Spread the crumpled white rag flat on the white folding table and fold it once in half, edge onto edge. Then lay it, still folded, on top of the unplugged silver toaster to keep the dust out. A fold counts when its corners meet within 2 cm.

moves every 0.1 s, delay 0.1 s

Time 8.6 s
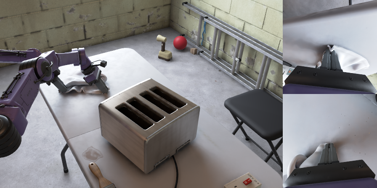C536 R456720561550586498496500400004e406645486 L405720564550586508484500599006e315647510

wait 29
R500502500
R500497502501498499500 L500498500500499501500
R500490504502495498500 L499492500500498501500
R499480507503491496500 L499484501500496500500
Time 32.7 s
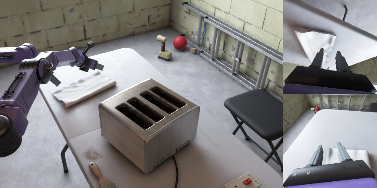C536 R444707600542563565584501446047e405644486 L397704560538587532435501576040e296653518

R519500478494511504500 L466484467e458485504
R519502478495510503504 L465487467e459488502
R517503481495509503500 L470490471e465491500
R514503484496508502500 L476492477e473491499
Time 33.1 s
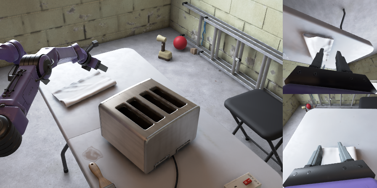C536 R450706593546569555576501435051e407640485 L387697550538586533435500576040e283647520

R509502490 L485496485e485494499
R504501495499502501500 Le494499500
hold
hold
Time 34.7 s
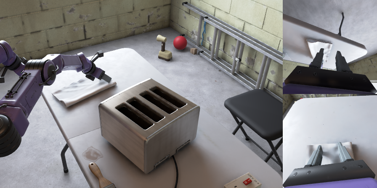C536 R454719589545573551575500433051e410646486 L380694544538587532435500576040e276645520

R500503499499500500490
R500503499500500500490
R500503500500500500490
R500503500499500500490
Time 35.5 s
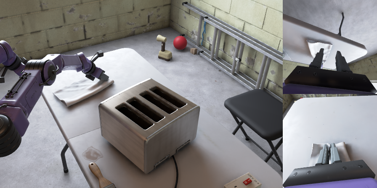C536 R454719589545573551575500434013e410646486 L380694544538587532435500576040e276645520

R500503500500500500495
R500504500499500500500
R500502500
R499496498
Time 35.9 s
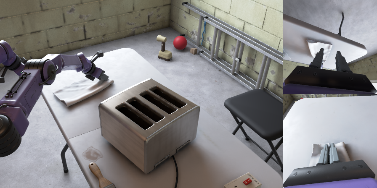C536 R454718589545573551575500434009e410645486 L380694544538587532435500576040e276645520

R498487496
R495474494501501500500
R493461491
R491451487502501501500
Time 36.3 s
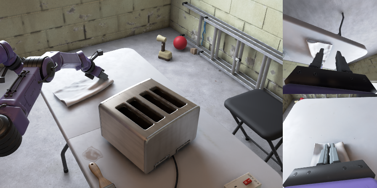C536 R453715588545573551575500433008e409641485 L380695544538587532435500576040e276645520

R490445483502501501500
R490443480
R491443477501501501500
R491443475501501501500
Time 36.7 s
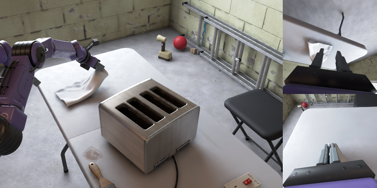C536 R450697583546572553574502433008e404623480 L380694544538587532435500576040e276645520

R492444473502502501500
R492445471502502501500
R493446469502502501500
R494447467502501501500
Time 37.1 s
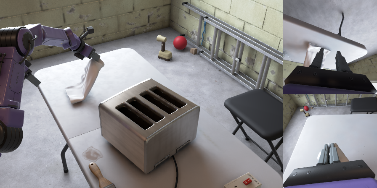C536 R447678574546571554573505432008e401607470 L380694544538587532435500576040e276645520

R494449465502501501500e491467458
R495451465502502501500
R495455466502502501500
R496461470
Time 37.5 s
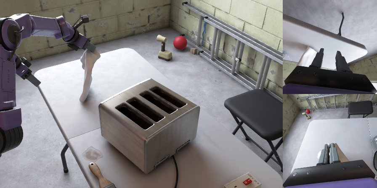C536 R445660562546569555572507431008e397595455 L380695544538587532435500576040e276646520

R497469476501501501500
R499481485
hold
R500498499
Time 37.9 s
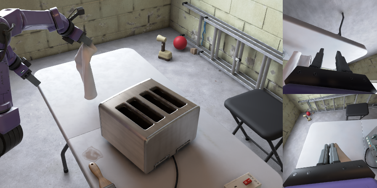C536 R443649553547569556571509430008e396588444 L380694544538587532435500576040e276646520

hold
hold
hold
hold
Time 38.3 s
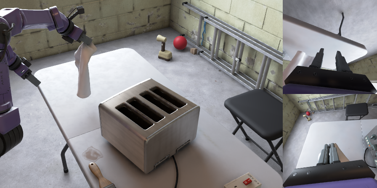C536 R443648553546569555571509430008e396588444 L380694544538587532435500576040e276646520

hold
hold
hold
hold
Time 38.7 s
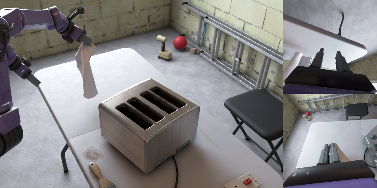C536 R443648553546569555571509430008e396588444 L380694544538587532435500576040e276646520

hold
hold
hold
R500499499501500501500
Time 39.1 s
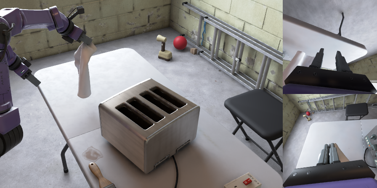C536 R443648553546569555571509430008e396588444 L380694544538587532435500576040e276646520

hold
hold
R500500500
hold
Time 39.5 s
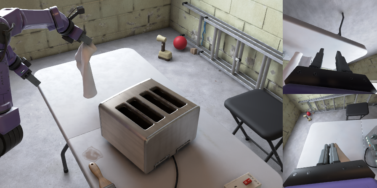C536 R443648553546569556571510430008e397588444 L380694544538587532435500576040e276646520

hold
hold
hold
hold
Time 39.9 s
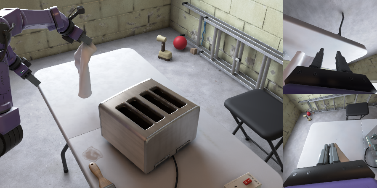C536 R443648553546569556571510430008e397588444 L380694544538587532435500576040e276646520

hold
hold
hold
hold
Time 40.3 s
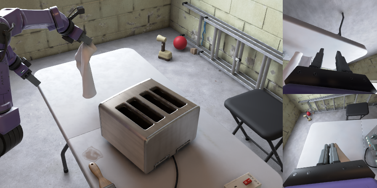C536 R443648553546569556571510430008e397588444 L380694544538587532435500576040e276646520

hold
hold
hold
hold
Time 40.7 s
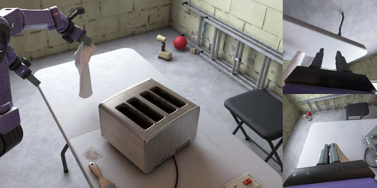C536 R443648553546569556571510430008e397588444 L380694544538587532435500576040e276646520

hold
hold
hold
hold
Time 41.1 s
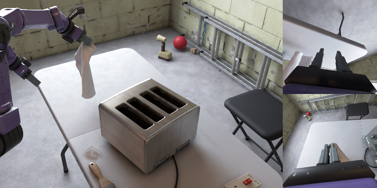C536 R443648553546569556571510430008e397588444 L380694544538587532435500576040e276646520

hold
hold
hold
hold
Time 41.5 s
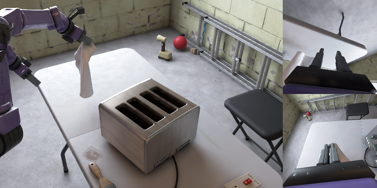C536 R443648553546569556571510430008e397588444 L380694544538587532435500576040e276646520

hold
hold
hold
hold
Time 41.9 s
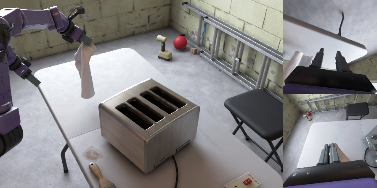C536 R443648553546569556571510430008e397588444 L380694544538587532435500576040e276646520

hold
hold
hold
hold
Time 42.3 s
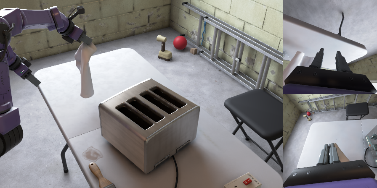C536 R443648553546569556571510430008e397588444 L380694544538587532435500576040e276646520

hold
hold
hold
hold
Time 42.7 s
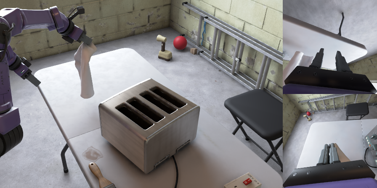C536 R443648553546569556571510430008e397588444 L380694544538587532435500576040e276646520

hold
hold
hold
hold
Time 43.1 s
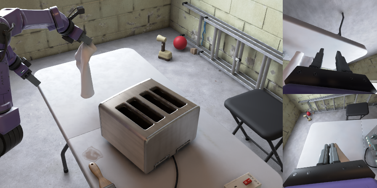C536 R443648553546569556571510430008e397588444 L380694544538587532435500576040e276646520

hold
hold
hold
hold
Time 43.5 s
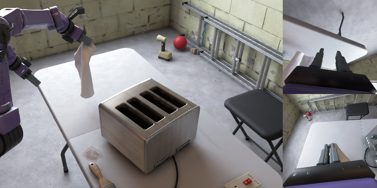C536 R443648553546569556571510430008e397588444 L380694544538587532435500576040e276646520

hold
hold
hold
hold
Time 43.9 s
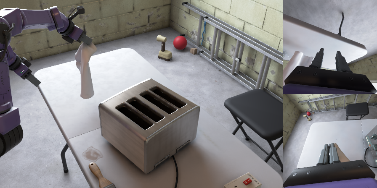C536 R443648553546569556571510430008e397588444 L380694544538587532435500576040e276646520

hold
hold
hold
hold
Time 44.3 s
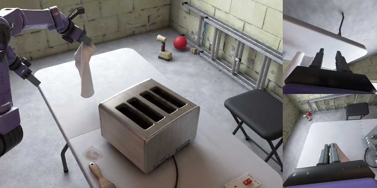C536 R443648553546569556571510430008e397588444 L380694544538587532435500576040e276646520

hold
hold
R500496489501501500500
R500493478
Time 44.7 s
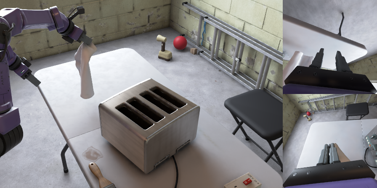C536 R443648553546569556571510430008e397588444 L380694544538587532435500576040e276646520

R500492474e506490474
R499495478501501501500e525492475
R495507483497500503500e563499478
R498504487498500502500e597512477
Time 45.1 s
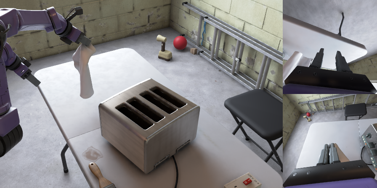C536 R443646546547568556570510430008e398585436 L380694544538587532435500576040e276646520

R502494490502500500500e593518479
R506485490505501499500e558515481
R503488488e526508485
R499493487502501500500e517506487
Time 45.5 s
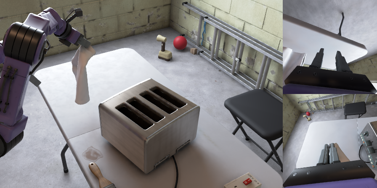C536 R444645541546568557570512429008e426589428 L381695544538587532435500576040e276645520

R498494481e534515483
R500491466502501501500e559534474
R501486451503502501500e573552467
R502481443504502501500e570563466
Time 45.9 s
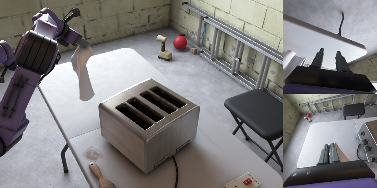C536 R443643535547567557569512429008e437594422 L380694544538587532435501576040e276645520

R502479441504503501500e556564470
R502480442503503501500e544562474
R504482442503503501500e533558477
R508484442503502501500e525556479
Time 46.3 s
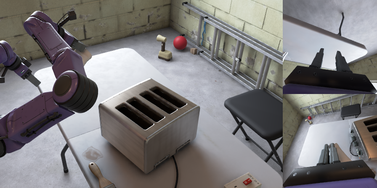C536 R443636515547565560567517428008e458616410 L380694544538587532435500576040e276646520

R512485442503502501500e520556481
R517486443503502502500e515556483
R522487445503502503500e510554482
R528489448504501503500e504553483
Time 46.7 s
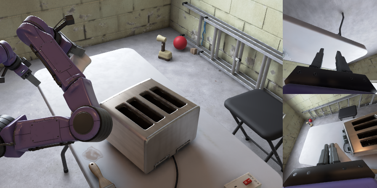C536 R447630494547562562566522428008e467637403 L380694544538587532435500576040e276645520

R532490450504501503500e501550481 Le500501500
R536492452504501503500e497545480
R539493454504501503500e493539478
R541493455504501504500e490533474
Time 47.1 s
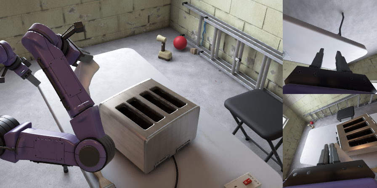C536 R457626477546560565564529429008e467655396 L380694544538587532435500576040e276646520

R543495458504500504500e488530473
R547498461504500503500e487527476
R549503472504501501500e489526485
R552510489502502497500e490522488
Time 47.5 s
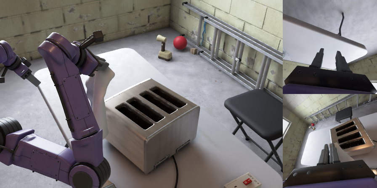C536 R472624461544558569563535430008e464666388 L380694544538587532435500576040e276646520

R550518507500502493500
R546526523498502490500
R541531531497502489500
R538534536497501488500e494513497
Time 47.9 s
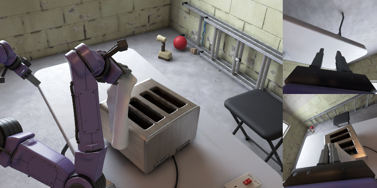C536 R490630460548555568563532429008e461674385 L380694544538587532435500576040e276646520

R536536536497501488500e494510494
R535537535497501487500
R534539534496501487500
R533539535496501487500
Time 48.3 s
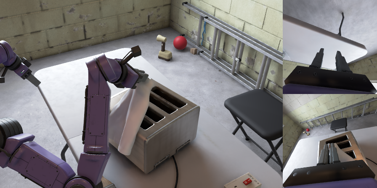C536 R503642472557551565565520427008e459678384 L380694544538587532435500576040e276646520

R533539535496500488500
R533538535496500488500
R534537535496500490500
R534536535494500495500
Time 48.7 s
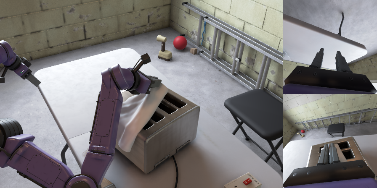C536 R516655483564546561566507425008e459678384 L380694544538587532435500576040e276646520

R532532532494500500500
R527526528494499504500
R521519522495499504500
R515512516496500503500
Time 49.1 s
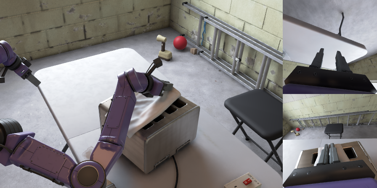C536 R527667494565549558566501425008e463670389 L380694544538587532435500576040e276646520

R509508510
R504504505499500501500
hold
hold
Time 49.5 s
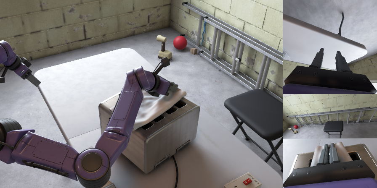C536 R532671498563553556566500425008e466665393 L380694544538587532435500576040e276646520

hold
hold
R499500501499500499500
hold
R499500501
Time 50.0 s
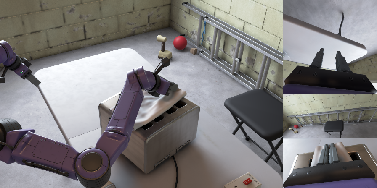C536 R532671498563553556566500425008e466665393 L380694544538587532435500576040e276646520

hold
hold
hold
R500500500500500500540
R500500500500500500540
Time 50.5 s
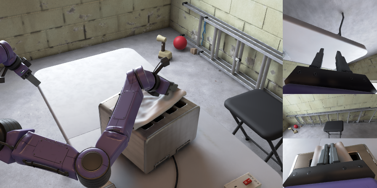C536 R531671499563553556566500425008e466665393 L380694544538587532435500576040e276646520

R500500500500500500530
hold
R499496500
R498489499
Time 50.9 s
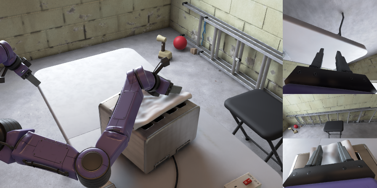C536 R532671499563553556566500425050e466665393 L380694544538587532435500576040e276646520

R496479497
R493470495
R488464491
R481460488
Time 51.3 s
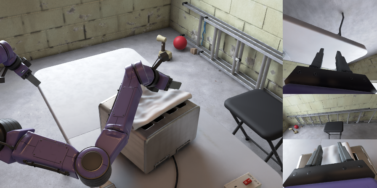C536 R530663498563553556566500425050e466664394 L380694544538587532435500576040e276646520

R474462483
R468467480
R464472477
R461475476
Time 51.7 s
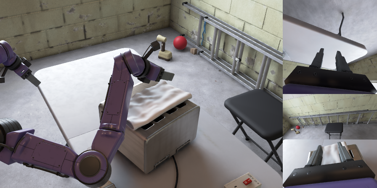C536 R521651492563553557567500425050e466665393 L380694544538587532435500576040e276646520

R461476476
R461477476e497509497
R463479478
R468482481
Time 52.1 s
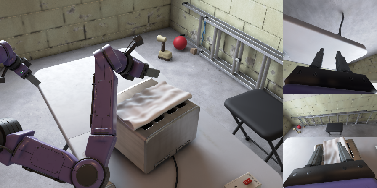C536 R507642484563553557567500425050e464668390 L380694544538587532435500576040e276646520

R476487486
R487493492
hold
hold
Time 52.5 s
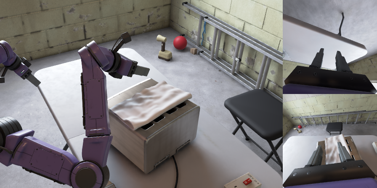C536 R500638479564553556566500425050e464670390 L380694544538587532435500576040e276646520

hold
hold
hold
hold
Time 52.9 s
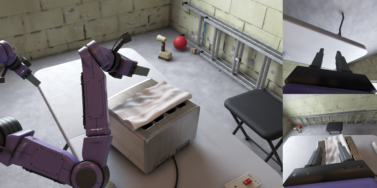C536 R500638479563553556566500425050e464669390 L380694544538587532435500576040e276646520

hold
hold
hold
hold
